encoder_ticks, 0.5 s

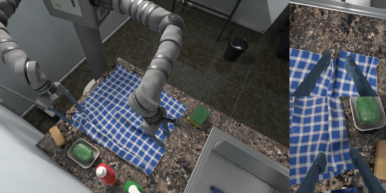R joints 90 -13 -96 54 -98 65 -31, 574 290 63, 11 49 -86, 98 -21 0, 54. L joints 106 71 -108 75 -140 101 51, 538 693 99, 9 40 -91, 98 -21 0, 32. Camera 743 660 774, -46 -14 -87, -36 93 4
3073,1896,959,2659,936,2792,1691,54,3251,2860,814,2904,457,3201,2628,32

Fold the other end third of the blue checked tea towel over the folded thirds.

3082,1917,964,2730,929,2781,1732,46,3264,2893,814,2934,456,3215,2611,29
